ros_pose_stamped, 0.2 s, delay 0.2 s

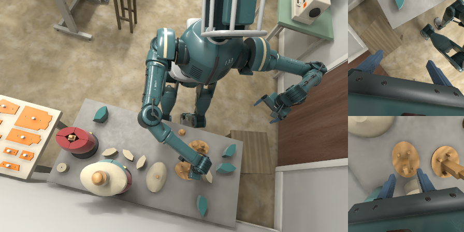R 539 -42 860, 0 0 -100, -97 26 0, 52. L 280 310 1043, 0 0 -100, -80 -59 0, 106. Base. Camera 604 -281 1835, -34 15 -93, 2 99 15
right_pose: {position: {x: 0.5391, y: -0.0424, z: 0.8599}, orientation: {x: 0.610, y: -0.792, z: 0.000, w: 0.000}}
right_gripper: {position: 0.0518}
left_pose: {position: {x: 0.2803, y: 0.3098, z: 1.0434}, orientation: {x: 0.893, y: -0.451, z: 0.000, w: 0.000}}
left_gripper: {position: 0.1060}
base: {forward: 0.0000, left: 0.0000, turn_left: 0.000}

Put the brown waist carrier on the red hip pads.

right_pose: {position: {x: 0.5392, y: -0.0425, z: 0.8265}, orientation: {x: 0.610, y: -0.792, z: 0.000, w: 0.000}}
base: {forward: 0.0000, left: -0.0002, turn_left: 0.000}
